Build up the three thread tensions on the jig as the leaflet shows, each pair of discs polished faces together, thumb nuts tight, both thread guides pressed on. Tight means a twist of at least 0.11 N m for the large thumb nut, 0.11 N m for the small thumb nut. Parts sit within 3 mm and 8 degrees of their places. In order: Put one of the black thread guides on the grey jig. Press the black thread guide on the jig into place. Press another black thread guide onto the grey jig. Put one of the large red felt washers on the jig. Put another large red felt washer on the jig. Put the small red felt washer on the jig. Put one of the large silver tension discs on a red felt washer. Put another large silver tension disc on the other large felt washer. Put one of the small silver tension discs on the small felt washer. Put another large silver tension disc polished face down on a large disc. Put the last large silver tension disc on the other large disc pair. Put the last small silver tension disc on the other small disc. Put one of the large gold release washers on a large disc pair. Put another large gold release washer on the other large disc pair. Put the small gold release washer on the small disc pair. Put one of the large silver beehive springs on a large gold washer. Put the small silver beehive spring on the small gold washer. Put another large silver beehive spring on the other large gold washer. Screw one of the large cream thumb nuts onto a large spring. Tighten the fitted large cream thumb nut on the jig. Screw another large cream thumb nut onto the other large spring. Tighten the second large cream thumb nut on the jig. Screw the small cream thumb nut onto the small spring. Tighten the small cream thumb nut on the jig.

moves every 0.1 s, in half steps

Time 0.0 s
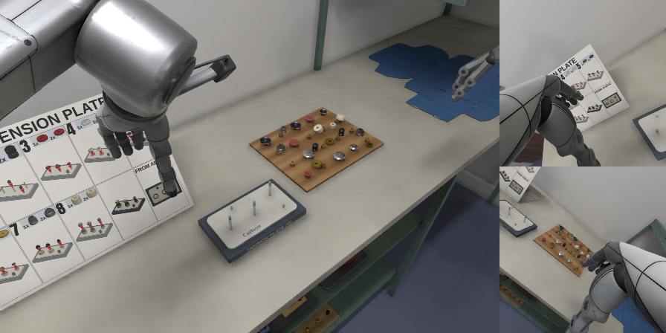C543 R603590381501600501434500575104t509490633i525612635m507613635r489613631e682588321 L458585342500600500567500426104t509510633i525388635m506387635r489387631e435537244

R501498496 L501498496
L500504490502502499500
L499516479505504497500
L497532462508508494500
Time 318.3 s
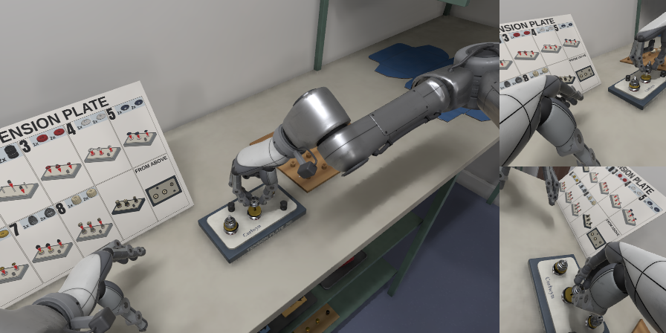C543 R494633367500600501403500523016t516534634i526566636m507566635r489545564e603582393 L445634320537589526531515406104t509510633i525388635m506387635r489387631e405572204

R502504499
R502504499
R500502498
hold
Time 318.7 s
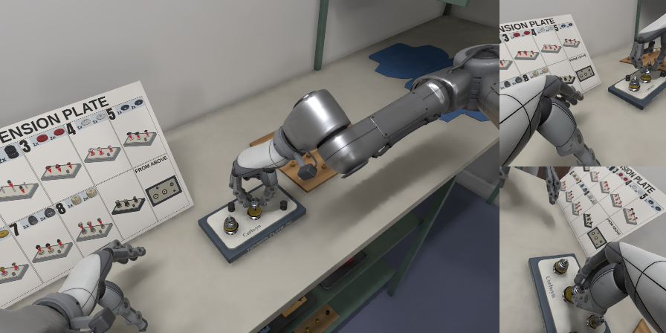C543 R494634367500600501403500523016t516534634i526566636m507566635r489545564e603583393 L445634320537589526531515406104t509510633i525388635m506387635r489387631e405572204

hold
R502498499
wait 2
R500500498
R500502498
R500506498
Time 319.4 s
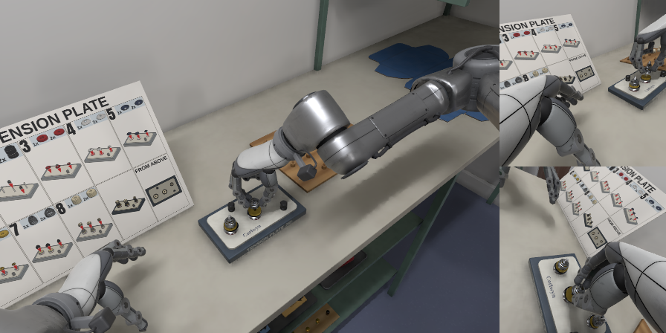C543 R494635367500600501403500523016t516534634i526566636m507566635r489545564e603583393 L445634320537589526531515406104t509510633i525388635m506387635r489387631e405572204

R500510498
R500510498
R502508499
R502506499
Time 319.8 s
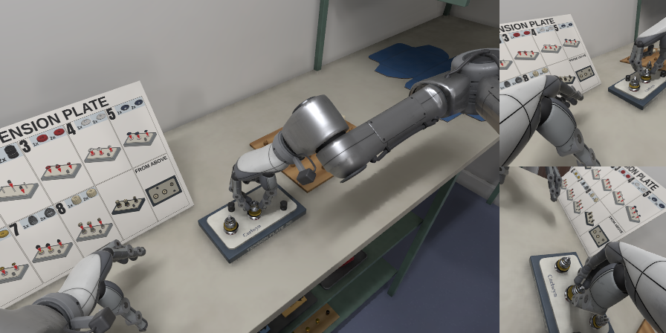C543 R494637367500600501403500523016t516534634i526566636m507566635r489545564e603585393 L445634320537589526531515406104t509510633i525388635m506387635r489387631e405572204

hold
R500500498
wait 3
Rt500503499i499497499m500499500
Rt500501500i500499500m500499500
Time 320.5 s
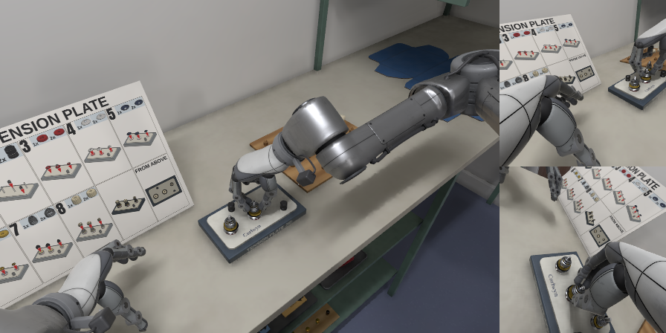C543 R494637367500600501403500523016t516534634i526566636m507566635r489545564e603585393 L445634320537589526531515406104t509510633i525388635m506387635r489387631e405572204

Rt500499500i500501500m500501500
hold
Rt500499500i500502500m500502500
Rm500502500
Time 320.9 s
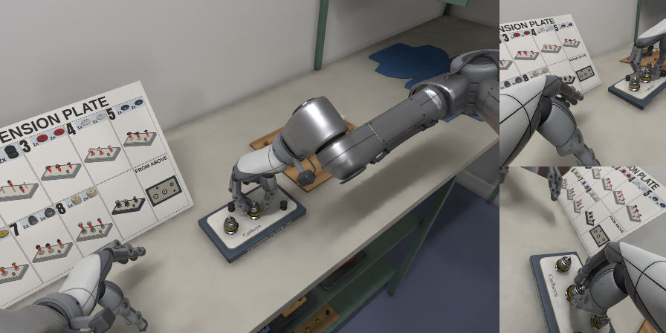C543 R494637367500600501403500523019t516532635i526568636m507567635r489545564e603585393 L445634320537589526531515406104t509510633i525388635m506387635r489387631e405572204

Rt499496500i500505500m500505500
Rt499494500i500507500m500506500r500499503
Rt499495500i499505500r500499505
Ri499502499r500499505
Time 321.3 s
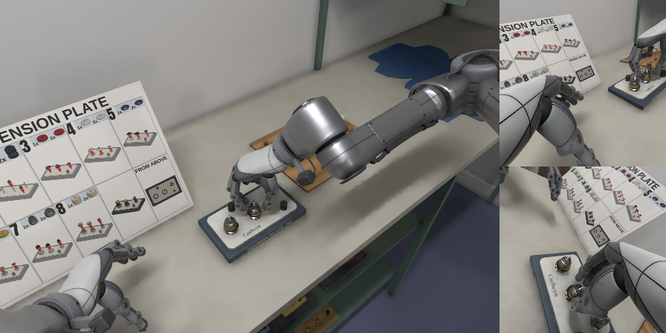C543 R494637367500600501403500523030t515527635i526574636m507574635r489544567e603585393 L445634320537589526531515406104t509510633i525388635m506387635r489387631e405572204

Rr501499504
hold
hold
Rr500500501
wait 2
R502484499t500499500i500502501m499502500
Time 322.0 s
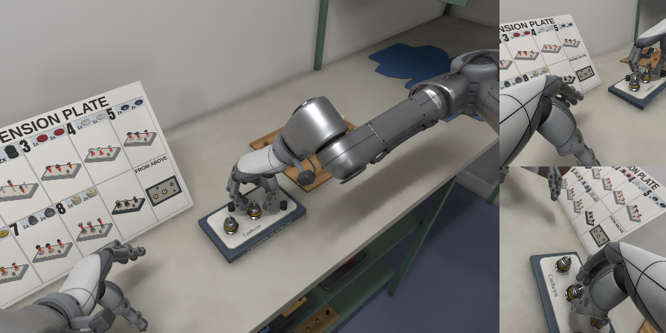C543 R494637367500600501403500523031t515527635i525574635m507574635r489543571e603585393 L445634320537589526531515406104t509510633i525388635m506387635r489387631e405572204

R504466499
R505442503i500501500
R508432510502502499500
R511444521505508497500
